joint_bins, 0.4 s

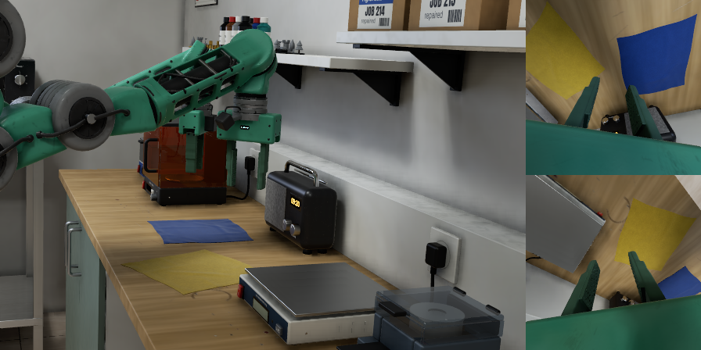R joints -23 -1 96 16 123 144 95, 479 -34 203, 0 0 -100, -77 63 0, 49. L joints 4 -20 91 46 111 158 76, 463 270 180, 0 1 -100, 51 86 1, 44. Torso joints 275. Base. Camera 22 -1280 460, 36 92 -17, 93 -36 6

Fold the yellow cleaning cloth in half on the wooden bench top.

118 114 121 131 151 95 78 61 110 98 109 170 144 109 112 57 128 128 128 128
